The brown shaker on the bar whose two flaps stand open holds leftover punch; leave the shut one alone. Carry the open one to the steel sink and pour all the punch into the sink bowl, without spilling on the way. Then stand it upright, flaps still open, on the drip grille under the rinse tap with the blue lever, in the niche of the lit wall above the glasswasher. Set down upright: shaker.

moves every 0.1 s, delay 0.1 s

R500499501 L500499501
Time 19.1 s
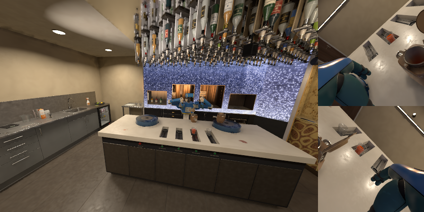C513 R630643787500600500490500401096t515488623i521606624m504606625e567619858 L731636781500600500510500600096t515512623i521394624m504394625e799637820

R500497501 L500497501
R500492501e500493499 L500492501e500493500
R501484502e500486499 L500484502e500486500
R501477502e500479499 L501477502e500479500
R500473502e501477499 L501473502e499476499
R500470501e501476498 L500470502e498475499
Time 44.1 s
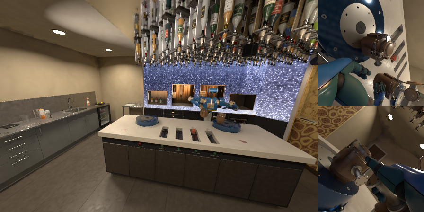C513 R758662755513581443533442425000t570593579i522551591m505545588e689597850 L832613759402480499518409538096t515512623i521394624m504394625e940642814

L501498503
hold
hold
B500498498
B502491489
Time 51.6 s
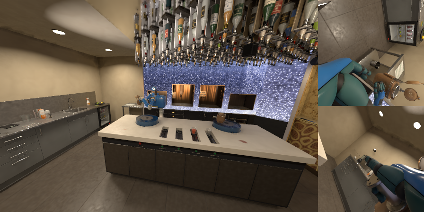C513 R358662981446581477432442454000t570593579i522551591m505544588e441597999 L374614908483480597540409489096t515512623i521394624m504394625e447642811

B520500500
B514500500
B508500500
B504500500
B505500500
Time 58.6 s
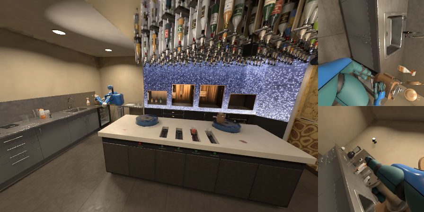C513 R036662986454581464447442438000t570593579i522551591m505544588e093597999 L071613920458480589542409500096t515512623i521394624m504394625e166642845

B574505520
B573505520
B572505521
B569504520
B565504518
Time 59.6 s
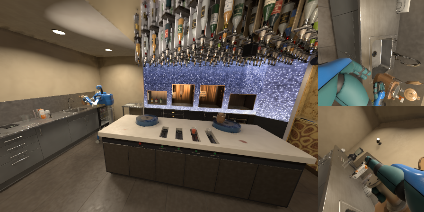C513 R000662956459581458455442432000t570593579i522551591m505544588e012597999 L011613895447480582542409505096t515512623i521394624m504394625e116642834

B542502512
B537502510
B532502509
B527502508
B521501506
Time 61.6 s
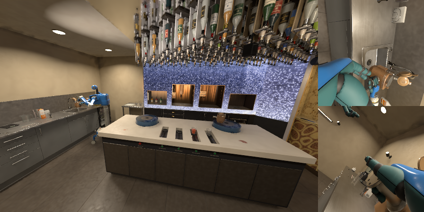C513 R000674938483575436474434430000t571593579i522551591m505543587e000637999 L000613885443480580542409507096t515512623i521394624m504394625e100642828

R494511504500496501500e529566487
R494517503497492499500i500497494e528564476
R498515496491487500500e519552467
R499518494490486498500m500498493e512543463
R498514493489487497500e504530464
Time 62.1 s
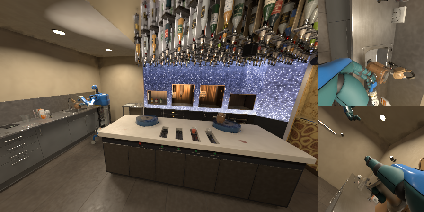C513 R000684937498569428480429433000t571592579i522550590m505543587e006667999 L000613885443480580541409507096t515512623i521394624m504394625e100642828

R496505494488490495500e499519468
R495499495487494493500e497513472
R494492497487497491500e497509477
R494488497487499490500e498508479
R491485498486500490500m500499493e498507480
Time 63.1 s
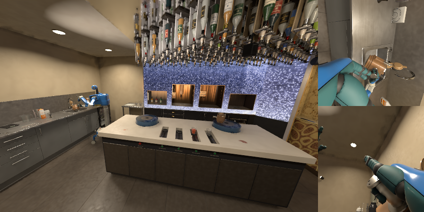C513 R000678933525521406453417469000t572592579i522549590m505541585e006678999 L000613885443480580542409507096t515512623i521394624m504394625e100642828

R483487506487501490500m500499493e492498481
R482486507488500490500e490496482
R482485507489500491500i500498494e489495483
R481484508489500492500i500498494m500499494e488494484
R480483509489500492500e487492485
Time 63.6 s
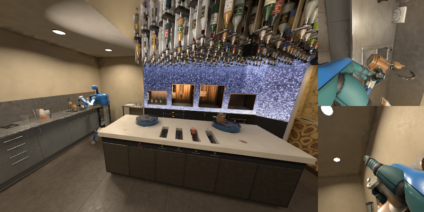C513 R000671936526494404436425487000t573591579i522548589m505540583e002676999 L000613885443480580542409507096t515512623i521394624m504394625e100642828

R481483509489500492500i500498494m500499494e487491486
R481483509489500493500i500498494e487489485
R481483509490500493500i500498494m500499494e488489486
R483484509490500493500i500498494e489490487
R484485510490501493500e491492490
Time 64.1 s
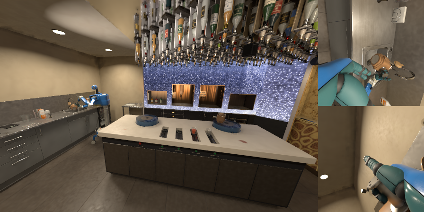C513 R000664940524472407423436499000t573591579i522546588m505540582e000673999 L000613885443480580542409507096t515512623i521394624m504394625e100642828

R488487510491501493500i500498494m500499495e494494492
R490487510491500494500e496495492
R492489510492500494500m500499495e497497494
R493490510492500495500i500498494e498497494
R494491510491500494500m500499495e499497496
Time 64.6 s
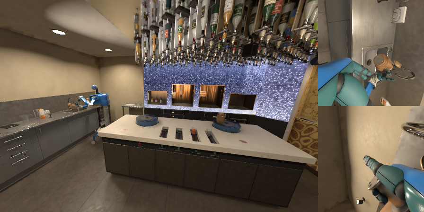C513 R000659945518456412415448508000t573591579i522546587m505539581e000672999 L000613885443480580542409507096t515512623i521394624m504394625e100642828

R494490510491500494500e499498497
R494491510491500494500m500499495e500499496
R494490511492500495500e500499496
R494491510492500495500i500498495e501499496
R494491510492500495500m500499495e501499497
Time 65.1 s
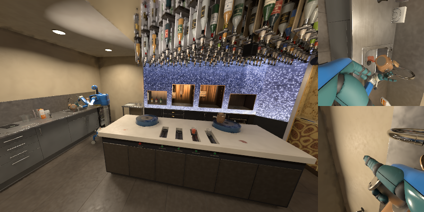C513 R000656950511442419409462515000t574591579i522545587m505539580e000673999 L000613885443480580542409507096t515512623i521394624m504394625e100642828

R496492508493500495500e501499497
R497492507494500496500i500498494e501498498
R499493505496500498500m500499495e501498498
R500494504497500500500e500498498
R501495502498500501500e499498498
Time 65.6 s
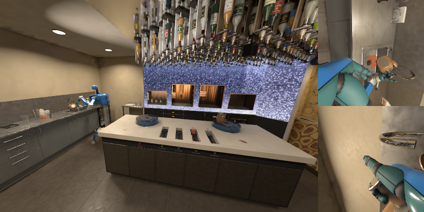C513 R000654953506435424406470518000t574590579i522545587m505539579e000674999 L000613885443480580542409507096t515512623i521394624m504394625e100642828

R502496501498500501500e499497498
Rm500499495e499497499
hold
hold
hold
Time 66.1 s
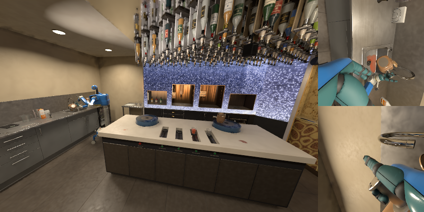C513 R000654953506434425406471518000t574590579i522545586m505539579e000674999 L000613885443480580542409507096t515512623i521394624m504394625e100642828

Rm500499495
hold
hold
hold
hold
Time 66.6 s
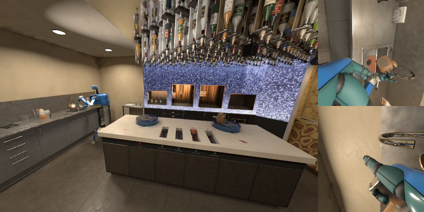C513 R000654953506434425406471518000t574590579i522544586m505539579e000674999 L000613885443480580542409507096t515512623i521394624m504394625e100642828

R502495501
R502495502
hold
hold
hold
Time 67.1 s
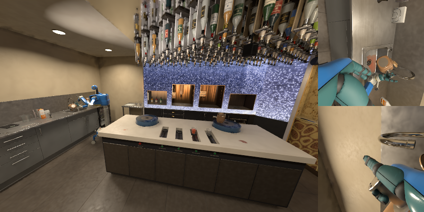C513 R000654953506434425406471518000t574590579i522544586m505539579e000673999 L000613885443480580542409507096t515512623i521394624m504394625e100642828

R503495500
R504493499500500502500
R505491498501500503500
R506489497501500504500
R508487496502500506500
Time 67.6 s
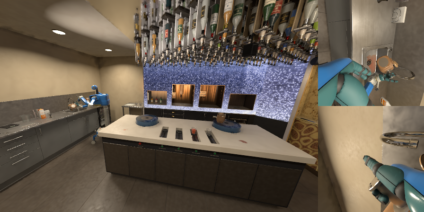C513 R000652952507435424407469517000t574590579i522544586m505539579e000674999 L000613885443480580542409507096t515512623i521394624m504394625e100642828

R509484494503500507500i500498494m500499495
R510483494503500508500
R511481492503500508500
R511481492503500509500
R511480492504500509500
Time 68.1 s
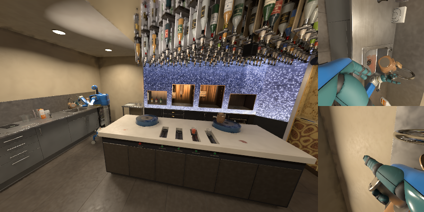C513 R000646948514441421411458515000t574590579i522544586m505538578e000674999 L000613885443480580542409507096t515512623i521394624m504394625e100642828

R510480492504500509500
R510480492504500509500m500499495
R511481492504500509500
R513483492505499509500
R515488492506499510500
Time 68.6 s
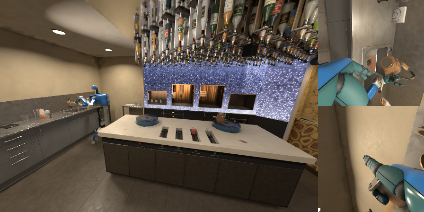C513 R000639943521450416417446511000t574590579i522544586m505538578e000673999 L000613884443480580542409507096t515512623i521394624m504394625e100642828

R517492492506500511500
R519499492508500511500
R522504492509500511500
R524510492510500512500
R526513491511500513500
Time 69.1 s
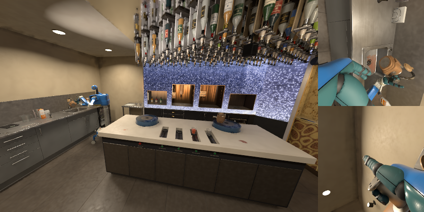C513 R000641938528466410427432502000t574590579i522544586m505538578e000674999 L000613884443480580542409507096t515512623i521394624m504394625e100642828

R527515491512500514500
R527516492512499514500
R526518493513499514500
R525521493514500515500
R524522494514500516500
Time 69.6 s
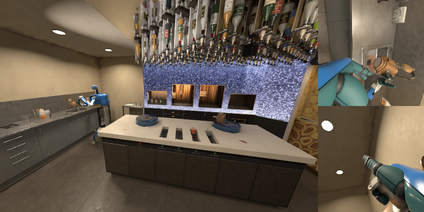C513 R000652933533492406442420486000t574590579i522544586m505538579e001676999 L000613884443480580542409507096t515512623i521394624m504394625e100642828

R523523496514500516500e504499512
R521524498515500516500e503498513
R519525499516500517500e502497514
R517526500516499517500
R516527501516500517500
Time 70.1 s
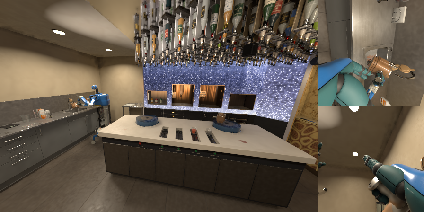C513 R000668931531524408463414465000t574590578i522544586m505538579e003675999 L000613885443480580542409507096t515512623i521394624m504394625e100642828

R514525503516500517500
R513523505516501516500
R511517506515502515500
R510510507515505514500
R508499508514508513500
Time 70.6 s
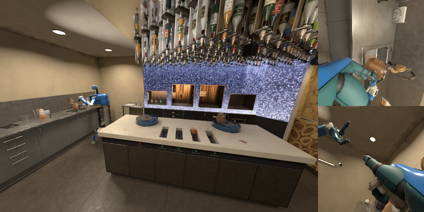C513 R000680933520552417480419444000t574590579i522544586m505538579e005673999 L000613885443480580542409507096t515512623i521394624m504394625e100642828

R507490509514511511500
R505481510513513510500
R504475511512515509500
R502473510510515508500
R503475508509514507500
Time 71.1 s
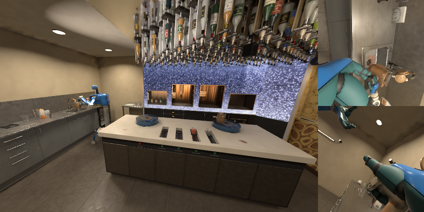C513 R000674938494570429475430433000t574591579i522544586m505538580e003658999 L000613885443480580542409507096t515512623i521394624m504394625e100642828

R505476503507511507500
R507478500504507506500e465411512
R502482505504507505500e470412502
R498486509505508504500e479426496
R496487510506508505500e486440494
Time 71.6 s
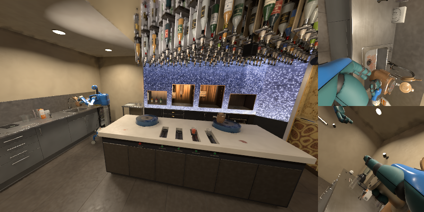C513 R000666939480574436468433432000t573591579i522544586m505538580e000620999 L000613885443480580542409507096t515512623i521394624m504394625e100642828

R500485507506507505500e490451491 Le499500500
R500484507506507505500
R501488506506506504500
R501492504505504503500
R502494502503502503500
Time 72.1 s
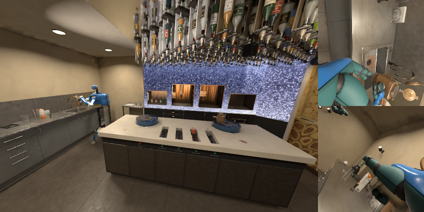C513 R000662942471578444463437432000t573591579i522544586m505538580e000604999 L000613885443480580542409507096t515512623i521394624m504394625e100642828

hold
R502497501502500502500
hold
R502497501503500502500
hold
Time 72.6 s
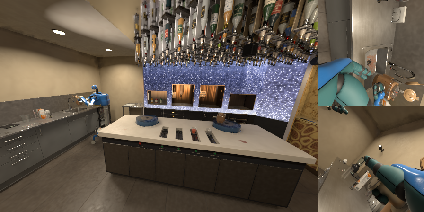C513 R000662942470578445463438431000t573591579i522544586m505538580e000602999 L000613885443480580542409507096t515512623i521394624m504394625e100642828

hold
hold
hold
hold
R501497501
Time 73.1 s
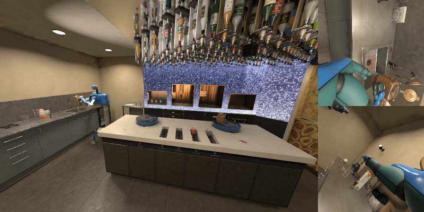C513 R000662942470578446463438431000t573591579i522544586m505538580e000602999 L000613885443480580542409507096t515512623i521394624m504394625e100642828

hold
hold
hold
B500500502
R502497501 B500501506
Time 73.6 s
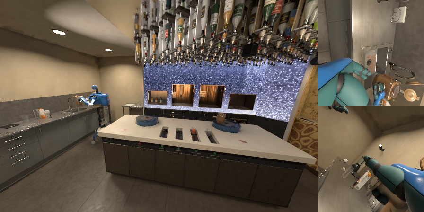C513 R000662942470578446463438431000t573591579i522544586m505538580e000602999 L000613885443480580542409507096t515512623i521394624m504394625e100642828

B499503513
B497504522
B495505530
B494507537
B494508544
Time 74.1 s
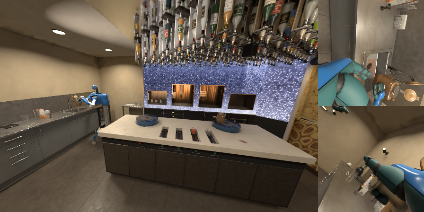C513 R000662929475578443469438428000t573591579i522544586m505538580e000602999 L002613876436480574541409511096t515512623i521394624m504394625e113642829

B493509551
B492510557
B490511564
B490512569
B489513574
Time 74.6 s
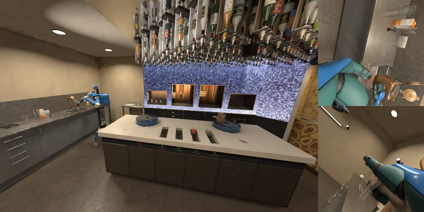C513 R000662897488578439485438423000t573591579i522544586m505538580e000602999 L027613856422480559537409519096t515512623i521394624m504394625e146642834

B488514577
B487514581
B487514585
B487514586
B487515586
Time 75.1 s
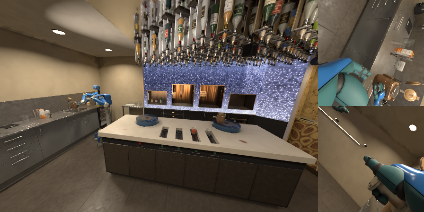C513 R000662861506578438508438422000t573591579i522544586m505538580e000602979 L068613839408480534530409529096t515512623i521394624m504394625e189642853

B487515587
B487515588
B487515586
B487515584
B488514581
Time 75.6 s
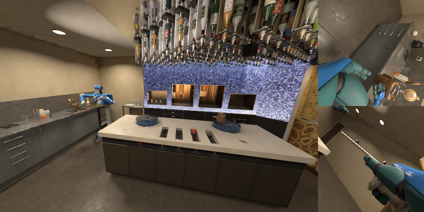C513 R043662835525578443532438428000t573591579i522544586m505538580e000602936 L115613835402480504520409537096t515512623i521394624m504394625e225642886

B488513579
B489513575
B489512570
B491511563
B491510558
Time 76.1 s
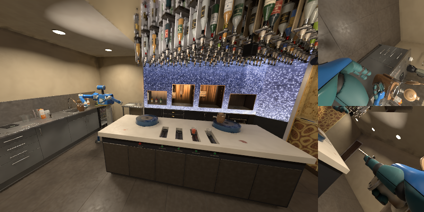C513 R084662824539578452550438439000t573591579i522544586m505538580e000602904 L154613844405480478509409541096t515512623i521394624m504394625e247642921

R497497502 B492509552
B493508546
B495507539
B496506531
B497504523
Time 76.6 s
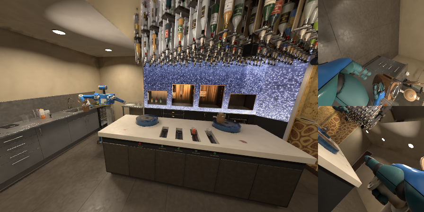C513 R109662823546578458559438448000t573591579i522544586m505538580e005602887 L176613853409480463503409542096t515512623i521394624m504394625e255642944

B498502515
B499501507
B500502505
B503504509
B506507516
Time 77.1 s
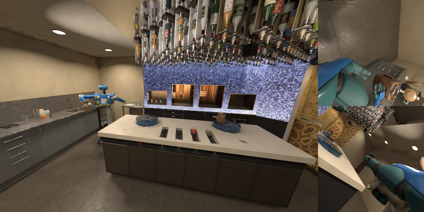C513 R115662823548578460560438450000t573591579i522544586m505538580e009602883 L180613856411480460501409542096t515512623i521394624m504394625e257642950

B508511524
B510516532
B512519540
B514522547
B516525554
